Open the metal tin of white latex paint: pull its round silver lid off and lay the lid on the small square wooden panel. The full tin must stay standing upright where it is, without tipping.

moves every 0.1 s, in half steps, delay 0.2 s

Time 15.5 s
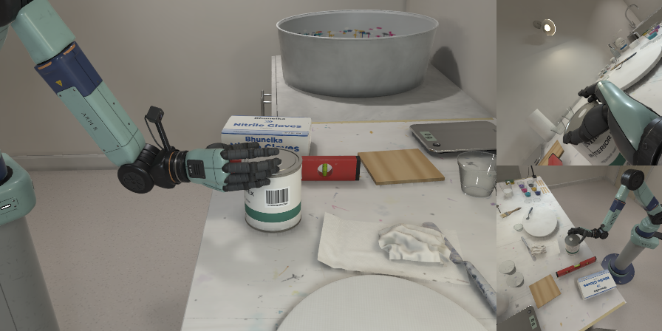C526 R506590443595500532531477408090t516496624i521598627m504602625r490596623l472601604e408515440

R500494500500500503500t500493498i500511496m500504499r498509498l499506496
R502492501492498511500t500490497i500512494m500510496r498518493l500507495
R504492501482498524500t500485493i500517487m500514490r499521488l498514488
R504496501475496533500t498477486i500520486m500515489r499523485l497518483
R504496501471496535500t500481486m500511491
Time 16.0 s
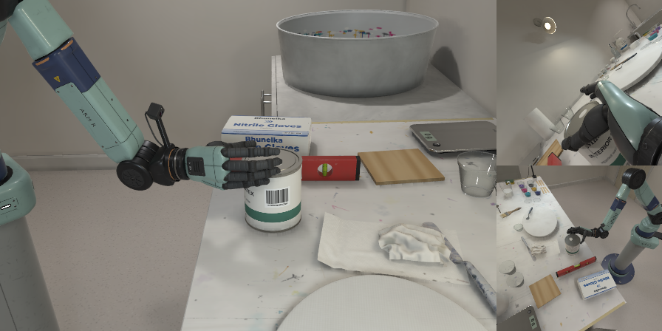C526 R507590444594511533534474410096t516479619i521619617m504620617r488620613l472614595e406511441

R503496502471496535500t499489491i500507493m500508494r500507494
R504496501471494535500t500494494l499504496
R503498502469494537500t500498498
R503500502469492537500t500499499
R505500504471492535500
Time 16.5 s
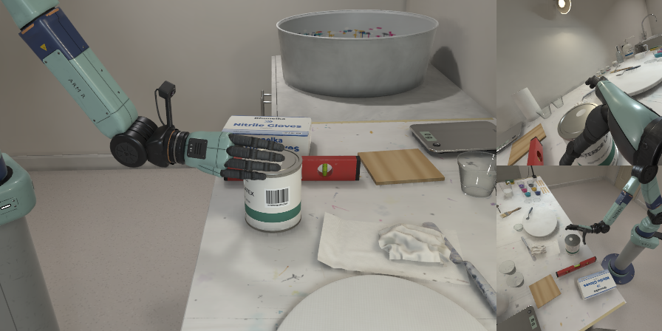C526 R507591444587539531545466418096t515464607i521629607m504630609r488631604l469624584e399501449

R504500501471490535500
R506500502472488537500
R504500501472488537500
R505502504472486537500
R506504502473484535500
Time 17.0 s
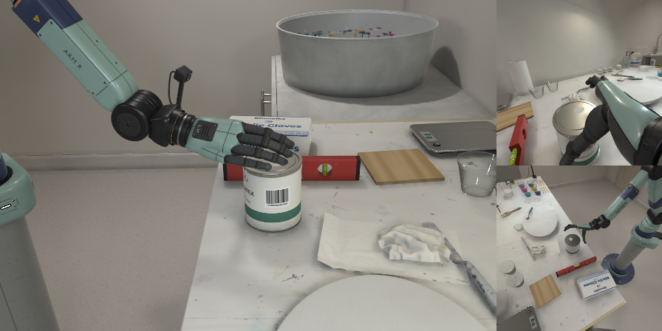C526 R507593444569567525561463430096t515464607i521629607m504631608r488631604l469625583e394494457

R506506502475482536500
R506508502475482536500
R505508504476480535500
R504508501476478535500
R504508501477476533500
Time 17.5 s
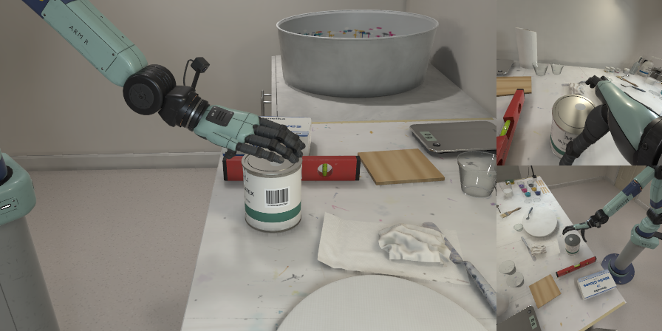C526 R507596444542589517581472448096t515464607i521629607m504631608r488631604l469625583e393492461

R506510502477474533500
R503510502479474531500
R503510502477472530500
R503508502477472527500
R504508501478472526500
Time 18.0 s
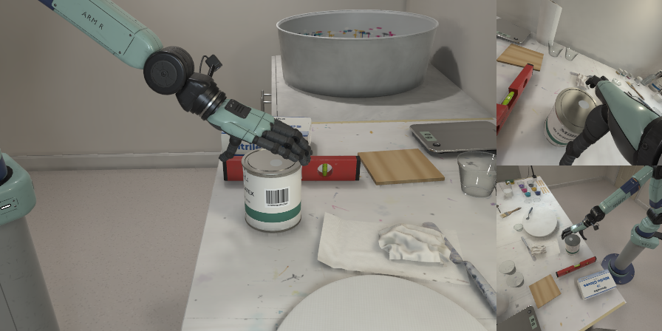C526 R506598444519598508593485467096t515464607i521629607m504631608r488631604l469625583e394494457

R504504501484480518500
hold
hold
R500500500t500503503i500497503m500496503r500496503l501498503
R500500500500500500500t500506504i500497502m500497501
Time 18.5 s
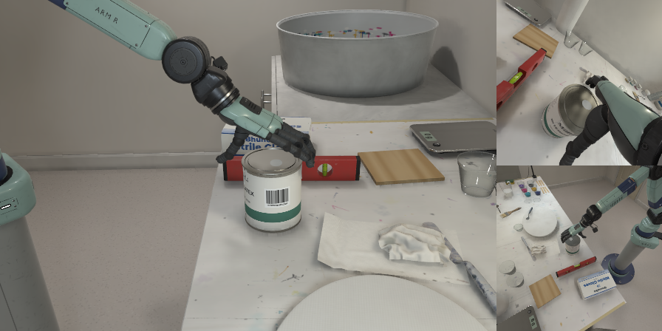C526 R506599444506600499598494481096t515464607i521629607m504631608r488631604l469625583e396496455

Rt500503502i500497502m500497502r500497503
Rt500507504i500495502m500498501
Rt500499500i500500501m500500502
Rt500504502i500498501m500499500
Rt500497499i500500501m500497503r500496503l501497504
